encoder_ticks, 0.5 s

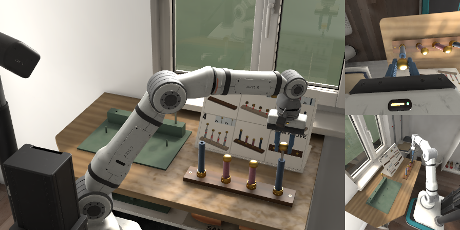R joints 57 30 69 0 81 -56, 391 -506 203, 0 0 -100, 1 100 0, 29. Torso joints 331. Base. Camera -860 -609 1038, 81 31 -51, 35 -94 -1
2695,2391,2834,2047,2968,1408,29,331,0,0,2048

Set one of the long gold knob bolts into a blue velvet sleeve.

2694,2391,2855,2047,2947,1408,0,331,0,0,2048
